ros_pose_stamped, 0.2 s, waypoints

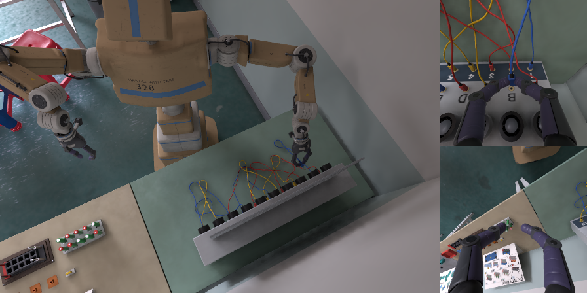R 361 -303 1167, 20 -4 -98, 26 97 1, 25, tips 0 -21 146, 0 21 147. L 416 594 948, 46 19 -87, -37 93 0, 6, tips 0 9 145, 0 -13 144. Base. Camera 731 167 2144, -34 4 -94, 11 99 1
right_pose: {position: {x: 0.3610, y: -0.3034, z: 1.1672}, orientation: {x: 0.129, y: 0.987, z: -0.006, w: 0.100}}
right_gripper: {position: 0.0249}
right_thumb: {thumb_x: 0.0000, thumb_y: -0.0207, thumb_z: 0.1458}
right_index: {index_x: 0.0000, index_y: 0.0208, index_z: 0.1468}
left_pose: {position: {x: 0.4160, y: 0.5941, z: 0.9477}, orientation: {x: -0.182, y: 0.950, z: 0.050, w: 0.250}}
left_gripper: {position: 0.0059}
left_thumb: {thumb_x: 0.0000, thumb_y: 0.0090, thumb_z: 0.1449}
left_index: {index_x: 0.0000, index_y: -0.0134, index_z: 0.1445}
base: {forward: 0.0000, left: 0.0000, turn_left: 0.000}

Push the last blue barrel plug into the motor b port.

right_pose: {position: {x: 0.3619, y: -0.3034, z: 1.1669}, orientation: {x: 0.129, y: 0.987, z: -0.006, w: 0.100}}
right_gripper: {position: 0.0245}
right_thumb: {thumb_x: 0.0000, thumb_y: -0.0203, thumb_z: 0.1461}
right_index: {index_x: 0.0000, index_y: 0.0209, index_z: 0.1467}
left_pose: {position: {x: 0.4438, y: 0.5982, z: 0.9305}, orientation: {x: -0.168, y: 0.952, z: 0.046, w: 0.253}}
left_gripper: {position: 0.0000}
left_thumb: {thumb_x: 0.0000, thumb_y: -0.0076, thumb_z: 0.1361}
left_index: {index_x: 0.0000, index_y: 0.0098, index_z: 0.1321}
